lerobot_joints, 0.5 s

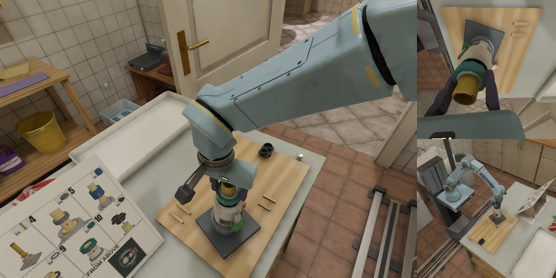R joints -19 34 -13 94 -7 59 64, 595 95 203, 4 1 -100, 97 22 4, 54. Torso joints 556. Camera 411 306 603, 50 -54 -68, -79 -61 -9
{"j1.pos": -18.7, "j2.pos": 34.1, "j3.pos": -12.7, "j4.pos": 94.3, "j5.pos": -6.6, "j6.pos": 59.0, "j7.pos": 63.9, "grip.pos": 75, "t1.pos": 555.5}

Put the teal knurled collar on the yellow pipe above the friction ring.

{"j1.pos": -26.3, "j2.pos": 37.0, "j3.pos": -25.2, "j4.pos": 91.9, "j5.pos": 0.6, "j6.pos": 64.5, "j7.pos": 99.5, "grip.pos": 61, "t1.pos": 555.5}
